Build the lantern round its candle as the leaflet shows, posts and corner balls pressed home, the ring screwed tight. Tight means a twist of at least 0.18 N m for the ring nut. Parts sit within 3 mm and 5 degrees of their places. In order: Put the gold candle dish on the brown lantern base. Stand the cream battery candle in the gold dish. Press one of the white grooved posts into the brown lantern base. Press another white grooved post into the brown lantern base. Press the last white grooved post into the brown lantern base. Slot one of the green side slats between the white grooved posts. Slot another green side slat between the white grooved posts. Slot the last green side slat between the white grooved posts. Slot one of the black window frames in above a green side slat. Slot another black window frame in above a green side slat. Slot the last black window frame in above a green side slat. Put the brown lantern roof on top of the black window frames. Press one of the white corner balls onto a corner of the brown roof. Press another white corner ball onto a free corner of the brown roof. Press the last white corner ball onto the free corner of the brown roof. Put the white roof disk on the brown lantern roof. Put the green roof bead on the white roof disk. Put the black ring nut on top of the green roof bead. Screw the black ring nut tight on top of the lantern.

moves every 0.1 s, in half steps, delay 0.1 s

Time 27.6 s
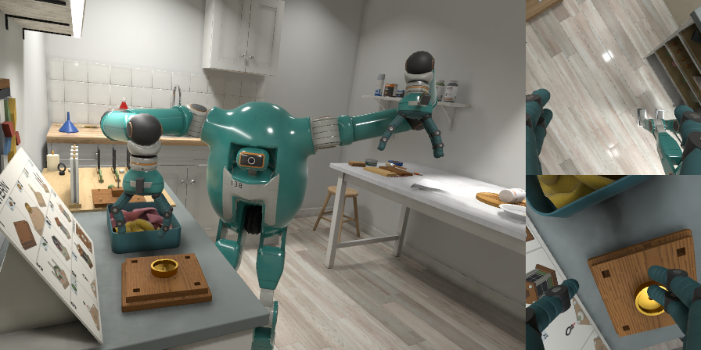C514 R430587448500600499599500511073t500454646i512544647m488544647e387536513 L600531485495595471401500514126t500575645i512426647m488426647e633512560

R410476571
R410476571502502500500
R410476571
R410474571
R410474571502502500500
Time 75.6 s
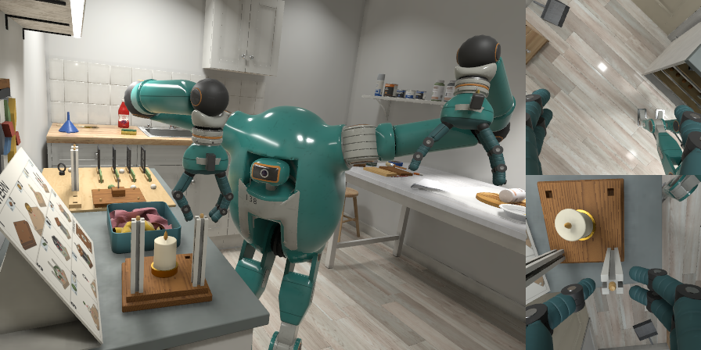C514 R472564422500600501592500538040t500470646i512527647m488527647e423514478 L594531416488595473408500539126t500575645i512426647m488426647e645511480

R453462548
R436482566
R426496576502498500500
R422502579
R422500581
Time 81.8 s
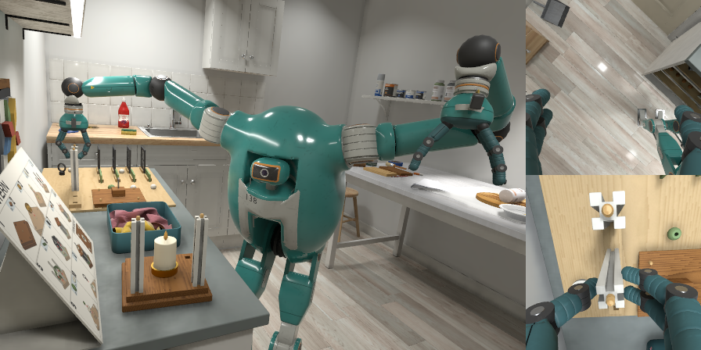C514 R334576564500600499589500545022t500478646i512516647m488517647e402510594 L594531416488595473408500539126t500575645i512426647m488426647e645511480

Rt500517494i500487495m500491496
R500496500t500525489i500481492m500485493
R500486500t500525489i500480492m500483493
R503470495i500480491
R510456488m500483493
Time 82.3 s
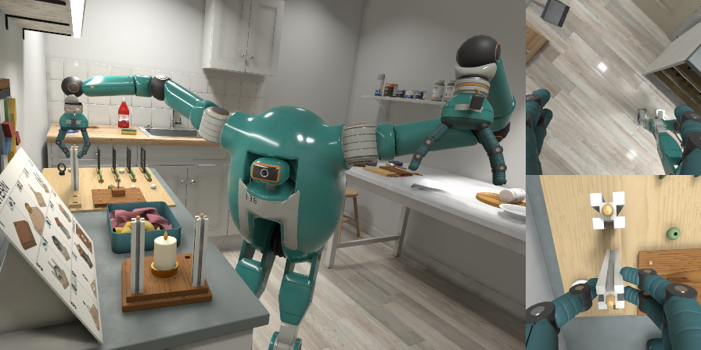C514 R334574564500600500589500545017t500481645i512515647m488515646e402510594 L594531416488595473408500539126t500575645i512426647m488426647e645511480

R526458468
R547472441502502500500
R561482420e505498505
R570486410500502500500e500502502
R571488408e497500495
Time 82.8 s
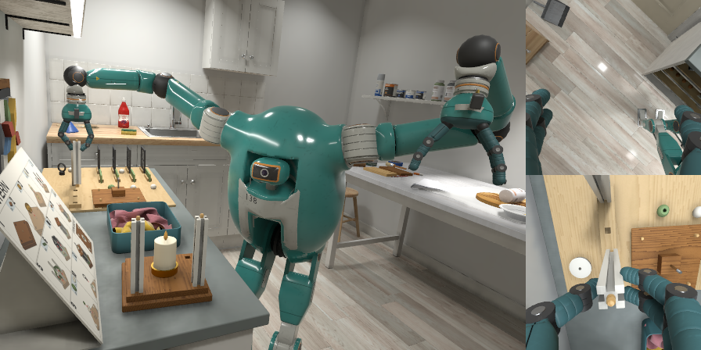C514 R345565550500600500590500544017t500481645i512515647m488515646e404508596 L594531416488595473408500539126t500575645i512426647m488426647e645511480

R573488408500502498500e489498486
R573488408e483500479
R575488407500502498500e478500472
R574490410500504498500e472504463
R571488408
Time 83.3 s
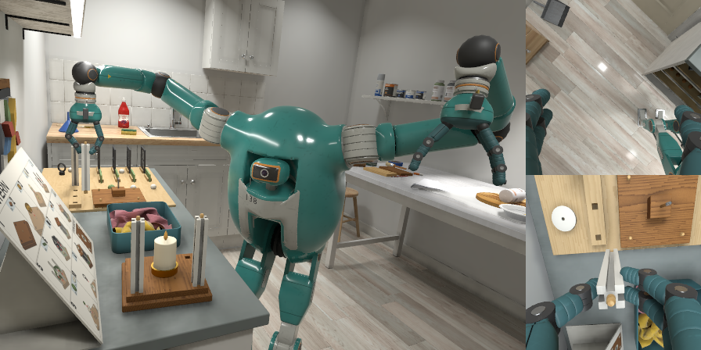C514 R365562525500600501590500543017t500481645i512515647m488515646e399508589 L594531416488595473408500539126t500575645i512426647m488426647e645511480

R571490408500502498500
R573490408500502498500
R571490408500502498500
R573490408500502498500
R572494410500502498500
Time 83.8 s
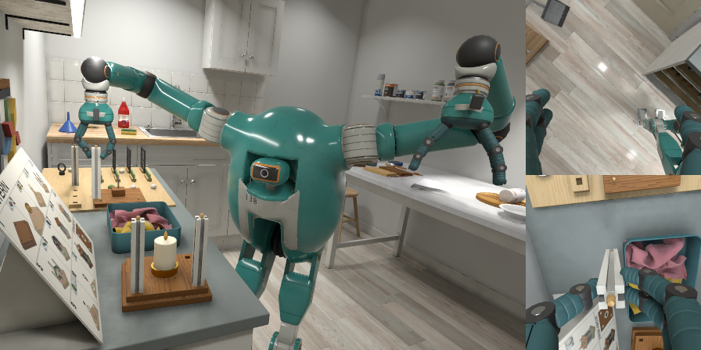C514 R387559497501600501591499540017t500481645i512515647m488515646e389509571 L594531416488595473408500539126t500575645i512426647m488426647e645511480

R571498408500502498500
R569500407
R571500408498502498500e489504396
R574500410498504498500e499500394
R574500410e506502391
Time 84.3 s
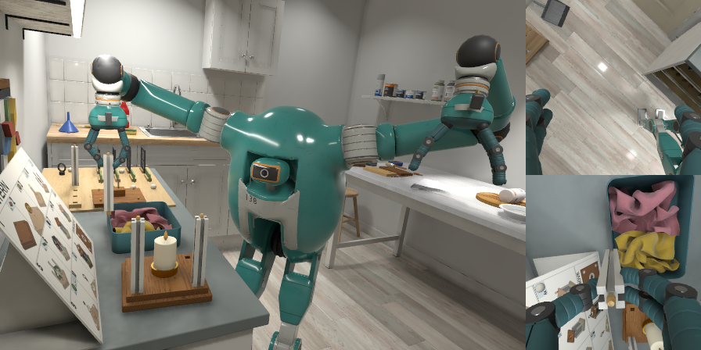C514 R405558474502600500592499539017t500481645i512515647m488515646e385511542 L594531416488595473408500539126t500575645i512426647m488426647e645511480

R574504410500502500500e514508387
R573502408500502500500e524502389
R570506410
R567512415
R555518430498502498500
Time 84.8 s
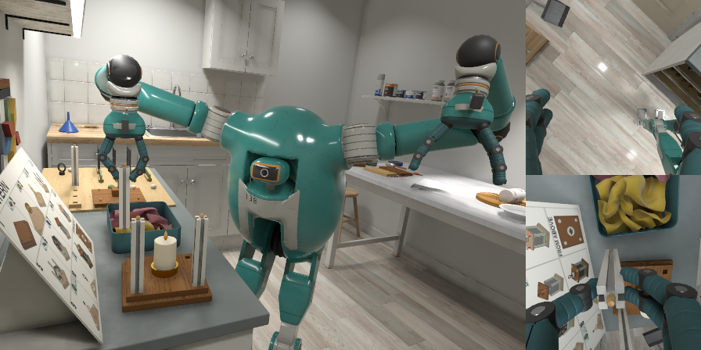C514 R424560449502600501593498537017t500481645i512515647m488515646e392513512 L594531416488595473408500539126t500575645i512426647m488426647e645511480

R539524449
R525526471
R510524488500500500500
R502516498
R500508500
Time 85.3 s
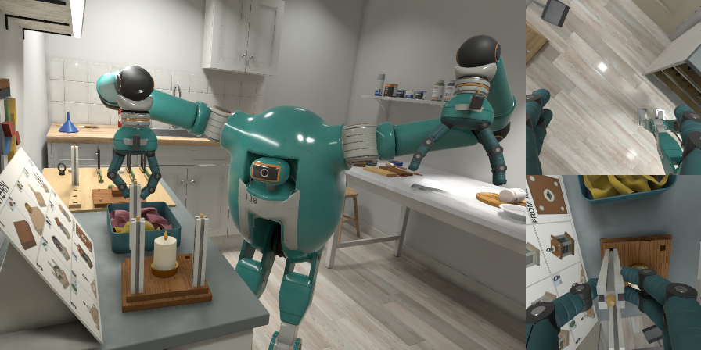C514 R432566439502600501593498536017t500481645i512515647m488515646e395516504 L594531416488595473408500539126t500575645i512426647m488426647e645511480

R500504500
hold
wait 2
R500500500
R502502500500502502500
R502506502
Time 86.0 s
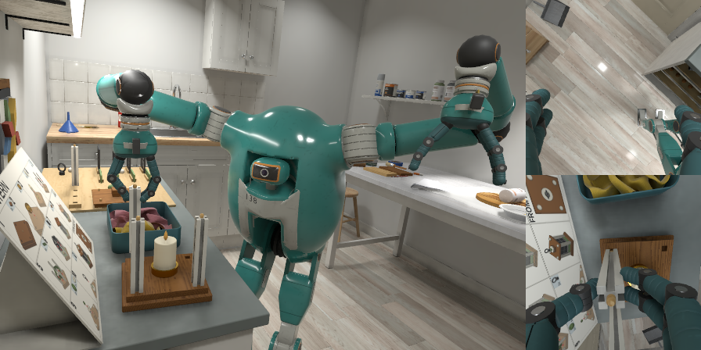C514 R432567439502600501593498536017t500481645i512515647m488515646e395516504 L594531416488595473408500539126t500575645i512426647m488426647e645511480

R502508502498500502500
R500510500
R500510498
R500510500
R500510500
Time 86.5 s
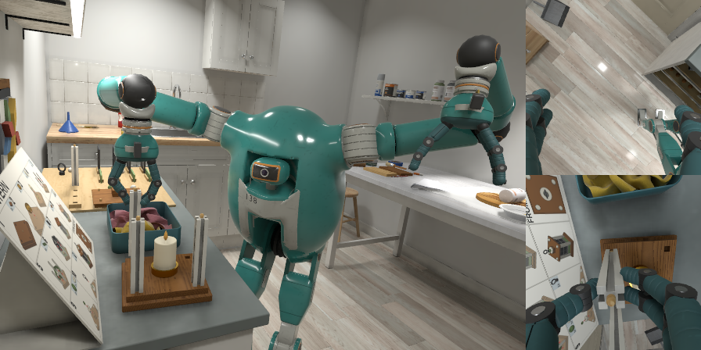C514 R432569439501600500593499535017t500481645i512515647m488515646e395517504 L594531416488595473408500539126t500575645i512426647m488426647e645511480

R500510500
R502510500
R502510500
R500510500
R498512500
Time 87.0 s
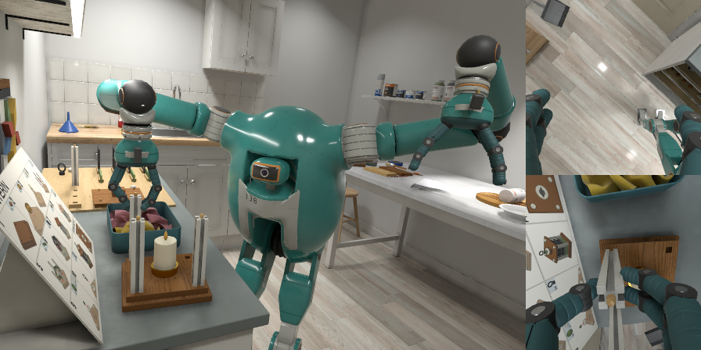C514 R432572439501600500593499536017t500481645i512515647m488515646e395518504 L594531416488595473408500539126t500575645i512426647m488426647e645511480

R498510500
R500510500
R500510500
R500514500
R498516500t500522490i500479491
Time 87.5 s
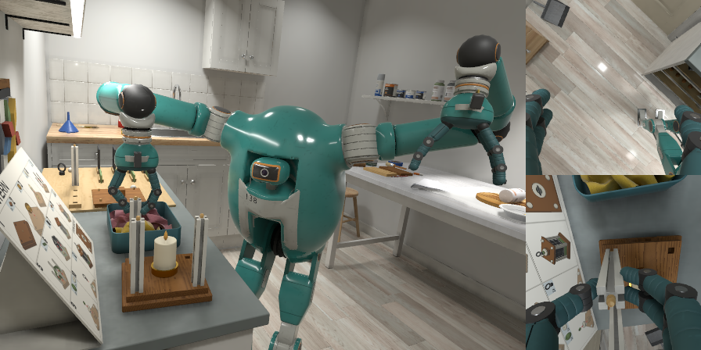C514 R432574439501600500593500536017t500481645i512515647m488515646e395519504 L594531416488595473408500539126t500575645i512426647m488426647e646511480

R500500498500500500500
R498500500502500500500
hold
hold
hold
